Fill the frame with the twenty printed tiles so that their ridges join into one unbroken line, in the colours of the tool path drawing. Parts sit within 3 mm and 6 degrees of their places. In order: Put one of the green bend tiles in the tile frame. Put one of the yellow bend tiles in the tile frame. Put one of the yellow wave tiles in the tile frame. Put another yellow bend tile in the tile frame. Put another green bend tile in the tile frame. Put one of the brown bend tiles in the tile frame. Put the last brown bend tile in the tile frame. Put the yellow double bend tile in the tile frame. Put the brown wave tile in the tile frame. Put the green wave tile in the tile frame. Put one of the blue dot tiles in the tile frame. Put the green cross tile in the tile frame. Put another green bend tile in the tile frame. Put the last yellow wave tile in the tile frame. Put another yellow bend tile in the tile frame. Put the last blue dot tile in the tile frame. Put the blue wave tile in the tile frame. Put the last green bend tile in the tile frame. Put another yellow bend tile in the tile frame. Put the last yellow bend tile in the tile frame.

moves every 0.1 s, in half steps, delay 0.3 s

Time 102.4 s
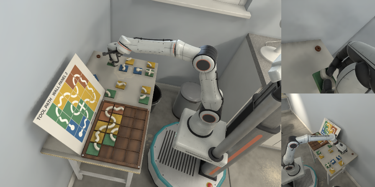C550 R482719487497600506462493592000t525551654i527580656m509562591r486559581l469559574e593637417

R523500379498498497500
R517500375498498497500
R514498378498496497500
R510500376
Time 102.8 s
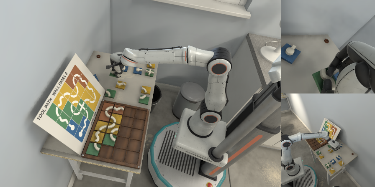C550 R488718462496600507461492592000t525551654i527580656m509564590r485560580l469560572e604631408

R507500375496498498500
R504500378496498498500
R503498379497496500500
R501498378
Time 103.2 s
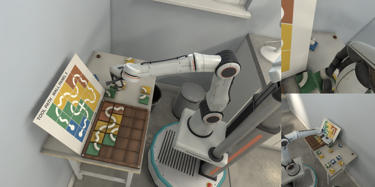C550 R490718435497600507459492591000t525551654i527580656m509564590r485560580l469560572e610630402

R500500379498496497500
R497500376
R497500376
R497500376497496500500
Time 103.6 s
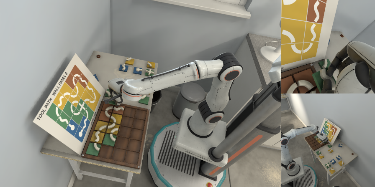C550 R490718408496600507458492590000t525551654i527580656m509564590r485560580l469560572e610630398

R499500377
R499502377
R496504377496496498500
R494510378
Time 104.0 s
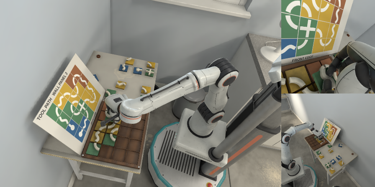C550 R489718381497600507456492589000t525551654i527580656m509564590r485560580l469560572e603632391

R494512384497496500500
R494514401
R495512425
R497510454
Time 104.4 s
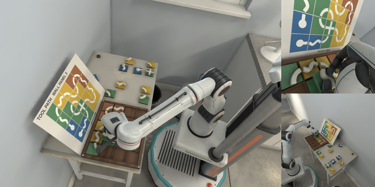C550 R488720355497600507454493589000t525551654i527580656m509564590r485560580l469560572e596637381

R499508476
hold
R502500499
hold
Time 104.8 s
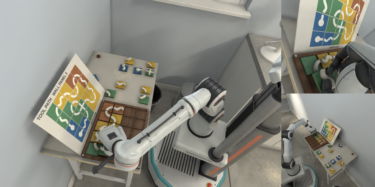C550 R487722340497600507453493588000t525551654i527580656m509564590r485560580l469560572e590643372

R501498502498498501500
hold
hold
hold
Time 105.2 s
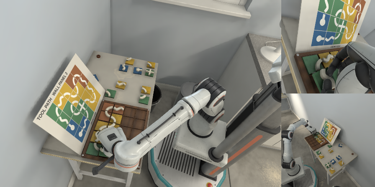C550 R487723340497600506453493588000t525551654i527580656m509564590r485560580l469560572e589643372

hold
R501496502
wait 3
R502504503499504498500
R502510503497506500500
R502514503497506500500
R504516502
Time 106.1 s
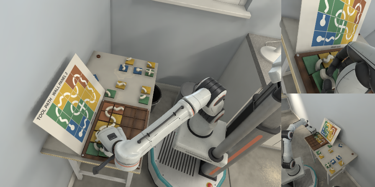C550 R486723340497600506453493588000t525551654i527580656m509564590r485560580l469560572e590642372

R503516500
R503514500
R501510502
R501506502t500505498i500495498r500501499
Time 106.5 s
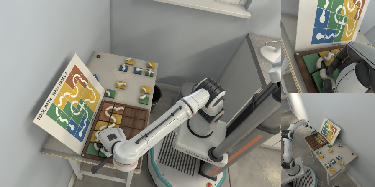C550 R487726340497600504456495590000t525551654i527580656m509564590r485560580l469560572e589643372

R499504506t500502499i500498499r500501500
R498504507t500499500i500501500r500499500
Rt501498500r500499500
Rt500498500i500502500
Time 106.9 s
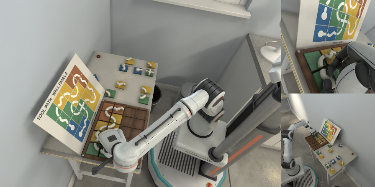C550 R487729340497600504456495590000t524551654i526580656m509564590r485560580l469560572e588644371

Rt501498500i500503500
Rt500497500i500504500
Rt501497500
R501498502t500497500
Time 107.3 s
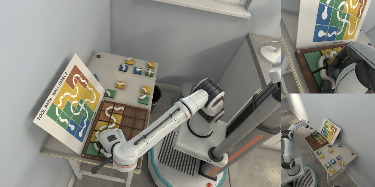C550 R486729341497600504456495590003t524549654i526581656m509564590r486560580l469560572e588644371

R501492502
R501482502
R505470509500498500500t500501500i499501500m500499506r500498503l501498505
R507462519500496500500t500500501i499503500m500498510r500498509l500499505
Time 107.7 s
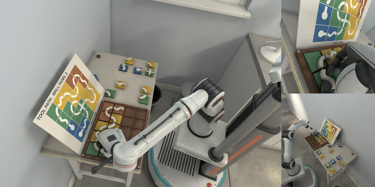C550 R486729341498600504456495590007t525546654i526585656m509564590r486560580l469560572e588644371

R514462545500490497500t499495501i498508500m500498511r500498507l501497508
R521464570502482496500t500494500i499508500m500500508l500499505
R527472593503478498500t500495500m500499505r500500503l500500502
R532482610505474496500m500500503r500500503l501498504
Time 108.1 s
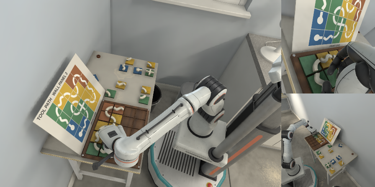C550 R487723344498600504454495588008t525545654i525587656m509562597r486557585l469558577e590642373

R533492618505472496500m500500502l501498504
R533498621505470496500m500501502r500500503
R530498621505472496500r500500503
R527498623505472496500r500500503
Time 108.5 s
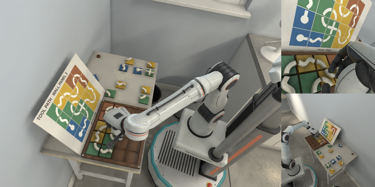C550 R493718365500600506438495578017t524539654i525594656m509561604r486557590l469556582e603633387

R520498624506472498500
R514498623507472499500
R511498625507472499500
R505498625507472499500
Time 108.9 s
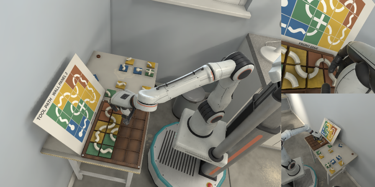C550 R500718392502600509422496562017t524539654i525594656m509562605r486557593l469555584e621628399

R495498625507472499500
R486496622507472499500
R472496615507474499500
R462498608508474501500
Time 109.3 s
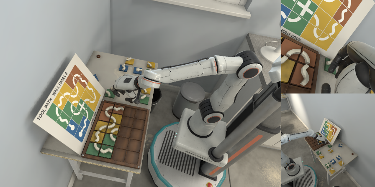C550 R501719419501599513410495542017t524539654i525594656m509562606r486557594l469555584e632628402

R449498600507474502500
R431496594507474502500
R411498584507472502500
R395502566507470502500
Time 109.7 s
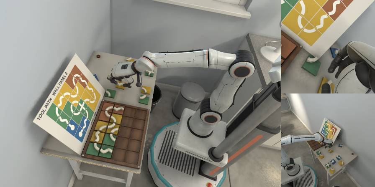C550 R495718443499598518403495522017t524539654i525594656m509562606r486557594l469555584e626628402

R385508548507470502500
R382514528506472505500
R391518513506476505500
R410520501505480506500
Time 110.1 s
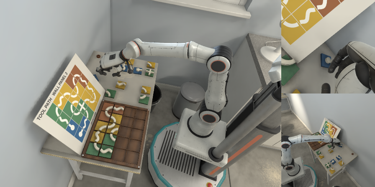C550 R475718460495598521400495500017t524539654i525594656m509562606r486557594l469555584e606631411

R436518496502484506500
R465512494501490504500
R484506495
hold
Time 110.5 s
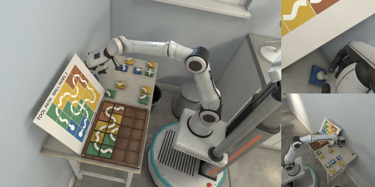C550 R453723464491597524402495483017t524540654i525594656m509562606r486557594l469555584e586641420

hold
R502500499
hold
R500504500
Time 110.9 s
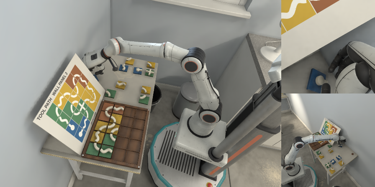C550 R450724464489597524402494480017t524540654i525594656m509562606r486557594l469555584e582644421

R500512500
R503520500501498502500
R503522500
R503518500
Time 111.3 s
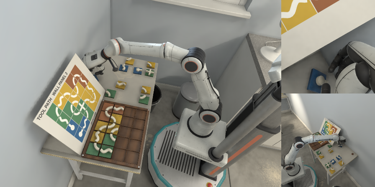C550 R450725463489596524402494480017t524540654i524594656m509562606r486557594l469555584e582644421

R503516500
R501510502t500505500i500495500
R500504500t500511500i501489500
Rt500511500i501489500
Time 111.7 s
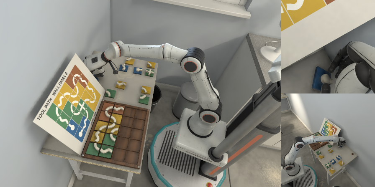C550 R450730463488596524402493479017t524540654i525594656m509562606r486557594l469555584e581644421

R502500499t500497500i500497500
Rt500498499i500499498m500500499r500500499l501500499
Rt501501497i501497496m500499495r500500496l501501496
Rt501505498i501495497
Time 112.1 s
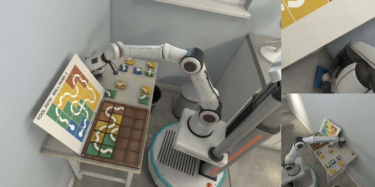C550 R450731464488596524403493479008t524546655i525588658m509562606r486557594l469555584e581644422

Ri501496498m500500495r500500496l501501496
Rt501507499i501494499m500500495r500500496l501501496
Rr500500496
Ri501493498m500500496r500501496l500501497
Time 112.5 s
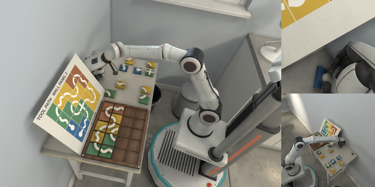C550 R450731464488596524402493479008t524545653i525587655m509561601r486557590l470556581e581644422

R502500499m500500496r500501496l500501497
Ri501493497m500500496r500501496l500501497
Rm500500496r499501496l500501497
hold
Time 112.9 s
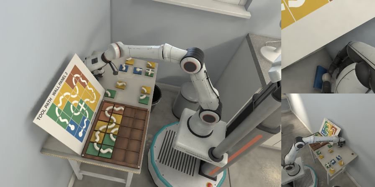C550 R450731464488596524403493479007t525545654i525587656m509562596r486557585l470557577e581644422

Rm500501497r499502498l500501498
R502498499
R502490499m500502498r500502499
R503478500
R506460501
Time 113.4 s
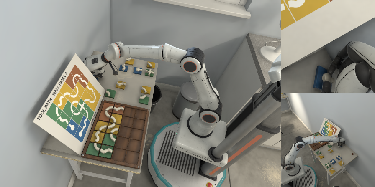C550 R450731464488596524403493479008t524545654i525587656m509562591r486559581l469559573e581644422

R511450501
R528450501
R548458501500498500500
R578472496500496500500
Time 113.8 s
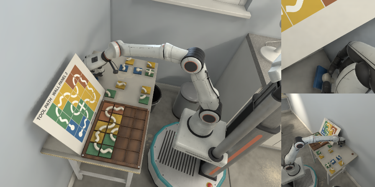C550 R450727463488596524403493479009t525545654i525586656m509564589r486560580l469559572e582643421

R598486490499494498500
R610496478499494498500
R611500464499492498500
R608500450498490497500
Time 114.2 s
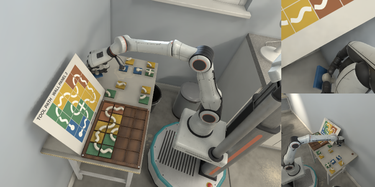C550 R460719463487596524403493477009t525545654i525586656m509564589r486560580l469559572e592637418

R601500432498488497500
R588500414499486496500
R573498405499486496500
R560498395498484494500
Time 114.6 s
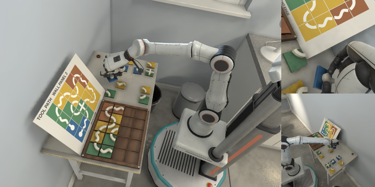C550 R484718455484596523405491472009t525545654i525586656m509564589r486560580l469559572e613630410

R552500387496482495500
R539500381498480497500
R528498380498480497500
R519498381498478497500
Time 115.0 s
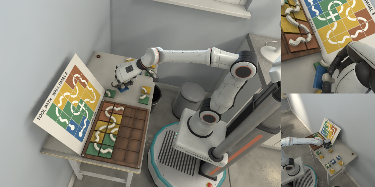C550 R500718435482596522408492462009t525545654i525586656m509564589r486560580l469559572e631628401

R515498379498476497500
R510498379496476498500
R503498376496474498500
R497498378497472500500
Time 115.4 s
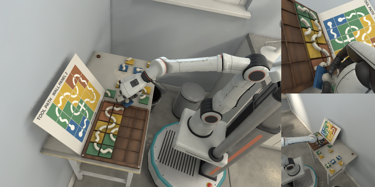C550 R506718409480596520415493448009t525545654i525586656m509564589r486560580l469559572e642629399

R493500376497470500500
R489500377494470499500
R486502374494468499500
R487506381496468501500
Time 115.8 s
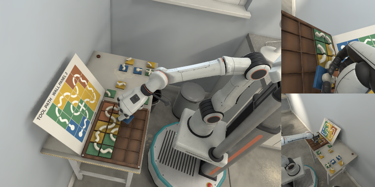C550 R506718382478596517426495433009t525545654i525586656m509564589r486560580l469559572e641629402

R488510386496468501500
R488512403496472501500
R490512425496478501500
R493510455496486501500
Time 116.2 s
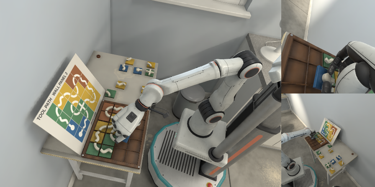C550 R503719355476596511443495418009t525545654i525586656m509564589r486560580l469559572e630628402

R497506477496492501500
R499502493496496501500
hold
R500498500
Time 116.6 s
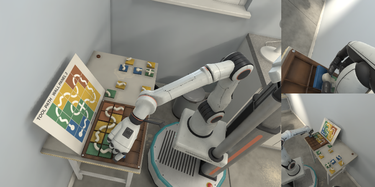C550 R501722339474596507457495410009t525545654i525586656m509564589r486560580l469559572e620628399

hold
hold
hold
hold
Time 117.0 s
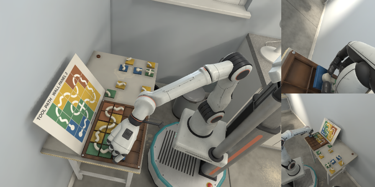C550 R500722337474596505459493409009t525545654i525586656m509564589r486560580l469559572e619628398

R500500503
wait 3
R501502502502500499500
R501508502502502496500
R501514502
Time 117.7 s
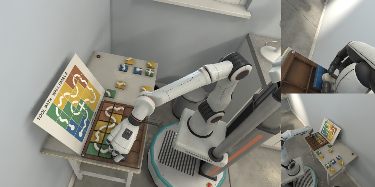C550 R500723337474596505459493409009t525545654i525586656m509564589r486560580l469559572e618628398

R501514502
R501514502
R501512502
R501508502
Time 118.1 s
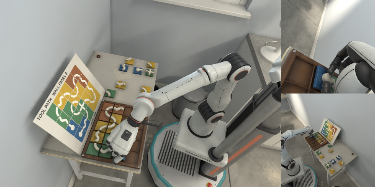C550 R500725338476597506458495409009t525545654i525586656m509564589r486560580l469559572e617629398

R501506502t501505498i501495498r500501499
R499506498t500502499i500498499
R498506497t500499500i500501500r500499500
R498504497t500498501r500499500
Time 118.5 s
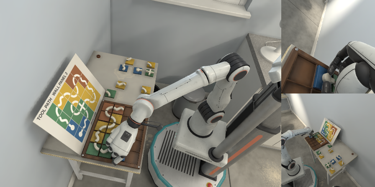C550 R500728338476597506458495409009t524545654i525586656m509564589r486560580l469559572e616629397

Ri500502500
Rt500498500i499503500
Rt500496500i499504500
Rt500496500
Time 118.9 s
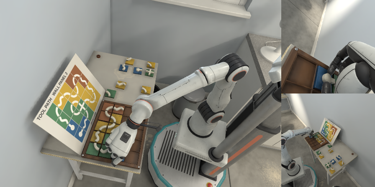C550 R499729337476597506458495409011t524543654i525587656m509564589r486560580l469559572e615629397

Rt500496501
R501492502i500501500
R501484504
R503470510500502500500t500500501i500501500m500499503r500499502l500499502
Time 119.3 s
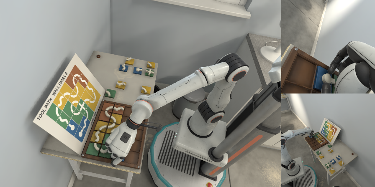C550 R499729337476597506458495409016t524540654i525591656m509564589r486560580l469559572e615629397

R509462521t500502500m500499508r500496504l500498505
R514460545499504498500t500503500m500499508r500498508l501497508
R519466571499508496500m500500509l501499506
R525476594499510496500m499500508r500500504l501500505
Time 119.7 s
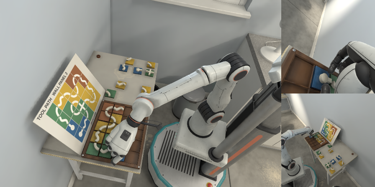C550 R500724338476597506457495410018t524538655i524592656m509563590r486559581l469559573e616629397

R530488611498512494500m499499507r500500503l500500502
R533496618498512494500m500500503r500500503l500500502
R533500618498512494500m500500502r500500503l500500502
R536500621499514493500r500500503
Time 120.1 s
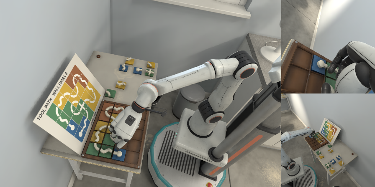C550 R505718355478597506452494412015t524541655i524593656m509562602r486557588l469557581e626628401

R534502623499514493500r500500503l501499502
R534502623499512493500m500500501
R533502621499512493500
R534502623501514492500
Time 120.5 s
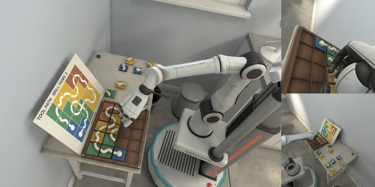C550 R512718381481598504444493418015t524541655i524593656m509562605r486557592l469557583e637628401

R534502623500514490500
R534502623498514491500
R533502621499512493500
R533502621499512493500
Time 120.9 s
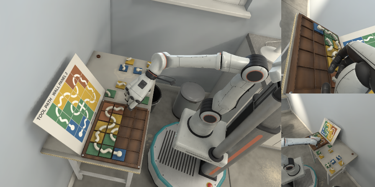C550 R520718407485599503436492424015t524541655i524593656m509562605r486557594l470556584e640629398

R533502621499514493500
R533502621498514491500
R532502620498512491500
R533504621498512494500
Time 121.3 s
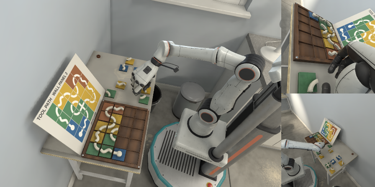C550 R528718432488599501429492430015t524541655i524593656m509562605r486557594l470556584e634628397

R532506620498512494500
R533512621498512494500
R534518616498512494500
R528522595499512496500
